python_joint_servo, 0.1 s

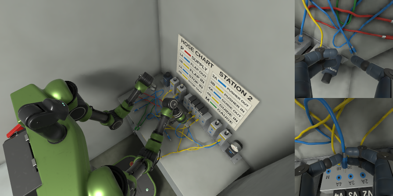R joints -31 28 81 -46 -113 -64, 617 -7 86, 33 -1 -94, 7 100 2, 5, tips 0 -11 127, 12 11 131, -12 12 130. L joints 7 15 109 -37 -114 -78, 572 333 124, 39 0 -92, -46 87 -19, 25, tips 0 22 130, 12 -20 131, -12 -20 131. Torso joints 617. Base. Camera 212 -380 1277, 22 48 -85, 83 -54 -10
right.servo_j([-0.549, 0.486, 1.411, -0.797, -1.964, -1.122])
right.gripper.move(0.005)
right.move_thumb(0.000, -0.011, 0.127)
right.move_index(0.012, 0.011, 0.131)
right.move_middle(-0.012, 0.012, 0.130)
left.servo_j([0.115, 0.259, 1.902, -0.650, -1.990, -1.362])
left.gripper.move(0.025)
left.move_thumb(0.000, 0.022, 0.130)
left.move_index(0.012, -0.020, 0.131)
left.move_middle(-0.012, -0.020, 0.131)
torso.move(0.617)
base.move(0.000, 0.000, 0.000)

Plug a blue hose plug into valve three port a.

right.servo_j([-0.512, 0.603, 1.233, -0.756, -1.959, -1.209])
right.gripper.move(0.000)
right.move_thumb(0.000, -0.002, 0.121)
right.move_index(0.012, 0.003, 0.125)
right.move_middle(-0.012, 0.003, 0.125)
left.servo_j([0.115, 0.258, 1.902, -0.650, -1.990, -1.362])
